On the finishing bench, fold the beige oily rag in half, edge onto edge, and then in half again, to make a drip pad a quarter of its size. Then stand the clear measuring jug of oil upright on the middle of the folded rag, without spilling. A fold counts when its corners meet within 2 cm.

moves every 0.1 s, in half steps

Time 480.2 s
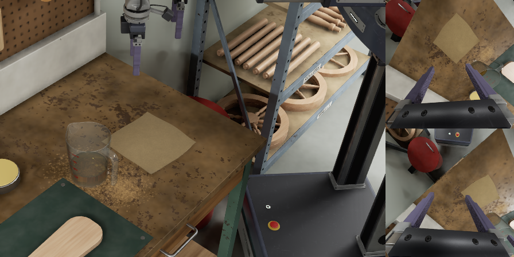C541 R513760660500600500516500401080e536697670 L486760611500600500515500401080e511697615

R501498502 L501498502
R498498494500492500500 L504498499500502500500
R492498484500480500496 L509498492500508500496
R483498470500462500500 L516498484500514500500
R475498458500444500493 L522498479500520500497
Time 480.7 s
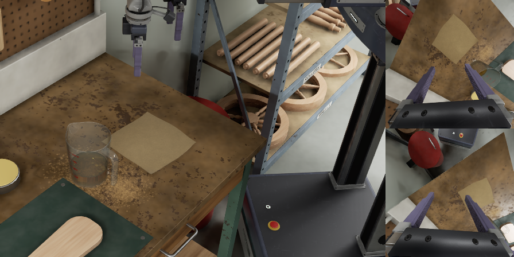C541 R511760656500600500533500406080e534697667 L487760609500600500509500400073e512697613

R472498451500434500500 L526498475500524500500
R471498449500432500500 L528498474500526500500
R471498449498432501500 L528498474500526500500
R471498449498432501495 L528498477500524500495
R471498449500432500500 L528498477500524500500
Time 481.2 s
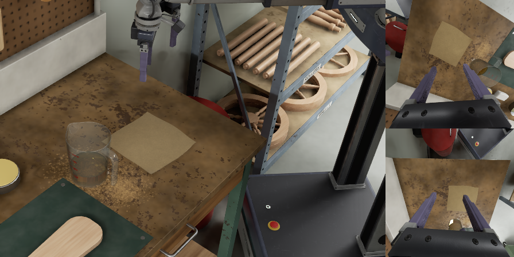C541 R503760643500600500580500440068e526697656 L494760603500600500487500401068e518697608

R469498450500432500497 L526498475500524500497
R468498449500432500500 L525498474500524500500
R469498447500432500500 L526498475500526500500
R471498449500432500500 L528498477498526501500
R472498451498432501495 L526498475498524501495
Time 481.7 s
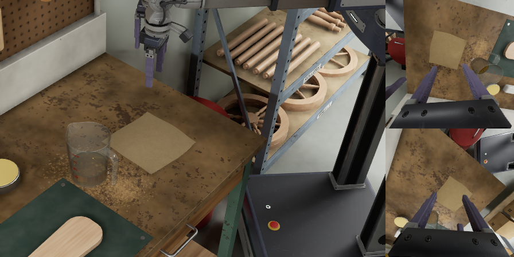C541 R495760630500600500600500494061e517697643 L500760596500600500466500406061e524697603

R472498451497432500500 L526498475500524500500
R471498449500432500497 L526498475500524500497
R469498450500432500500 L526498475500524500500
R469498450500432500500 L526498475500524500500
R470498452500434500500 L528498477500524500500
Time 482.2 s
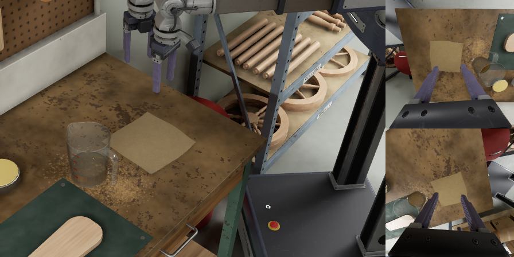C541 R487760617500600500586500550057e509697632 L506760590500600500447500415057e530697598

R473498452498434501497 L526498478500524500497
R478498461498446501500 L522498482500520500500
R485498473500462500500 L515498487500514500500
R491498486500478500500 L509498495500508500500
L504498499
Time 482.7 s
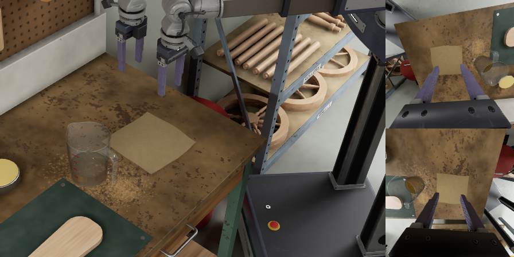C541 R483760609500600500563500577054e504697623 L510760586500600501437501423054e534697594

hold
R501496502
hold
R501498502
R501502502 L501502502
R501512502e498516501 L501512502e501516502
R501524502e498526501 L501524502e501526502
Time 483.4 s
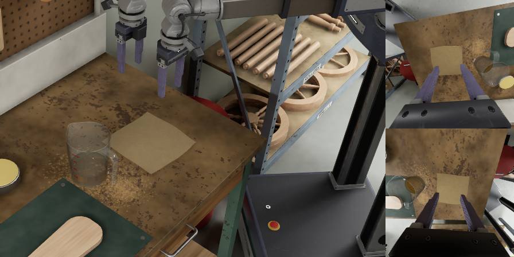C541 R483762609500600500563500577054e503698623 L510762586500600501437500423054e534698594

R501534502e500538500 L501534502e501538502
R501544502e500542500 L501544502e501542502
R501552502e500548500 L501552502e501548502
R501558502e500548500 L501558502e501548502
R501558502e500548500 L501558502e501548502
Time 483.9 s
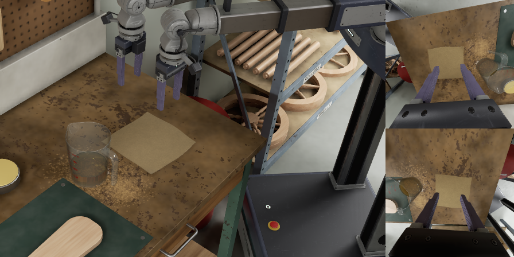C541 R482773609500600500564500577054e503709623 L510773586500600501437500423054e534709594

R501558502e500548500 L503558503e501548502
R503558503e500548500 L503558503e501548502
R503560503e500548500 L501560502e501548502
R501558502e500548500 L501558502e500548500
R501558502e500548500 L501558502e501548502
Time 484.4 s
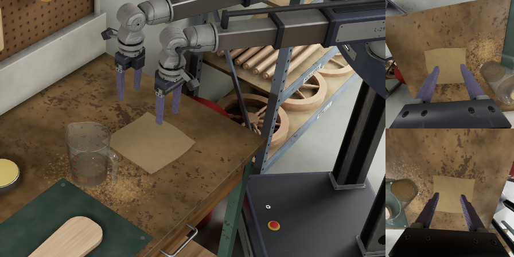C541 R482786609500600500564500577054e503722623 L510786586500600501437500423054e534722594

R501558502e500548500 L501558502e501548502
R503558500e500548500 L501558502e501548502
R501560502e500548500 L501560502e501548502
R501560502e500548500 L503560500e501548502
R501558502e498548501 L503558500e501548502
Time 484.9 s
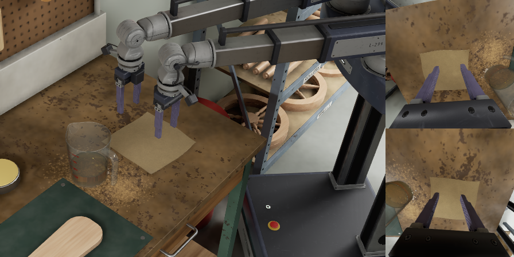C541 R483798609500600500564500577054e503734623 L510798586500600501437500423054e534734594

R501558502e500548500 L501558502e501548502
R501560502e500548500 L501560502e500548503
R501558502e500548500 L501558502e501548502
R501558502e500548500 L501558502e501548502
R501558502e500548500 L501558502e501548502
